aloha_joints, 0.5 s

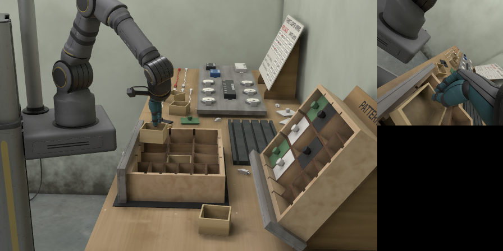R joints 56 20 -5 107 29 85 -146, 271 -227 123, 1 5 -100, 28 96 5, 0, tips 14 34 104, 17 44 105, 3 42 105. Torso joints 529. Base. Camera -85 -1601 593, 30 90 -32, 95 -31 1
[0.976, 0.351, -0.094, 1.864, 0.501, 1.480, -2.550, 0.00, 0.014, 0.034, 0.104, 0.017, 0.044, 0.105, 0.003, 0.042, 0.105, 0.529, 0.000, 0.000, 0.000]

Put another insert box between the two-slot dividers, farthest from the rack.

[0.971, 0.363, -0.081, 1.848, 0.470, 1.495, -2.610, 0.00, 0.016, 0.072, 0.079, 0.016, 0.021, 0.091, 0.005, 0.025, 0.093, 0.529, 0.000, 0.000, 0.000]
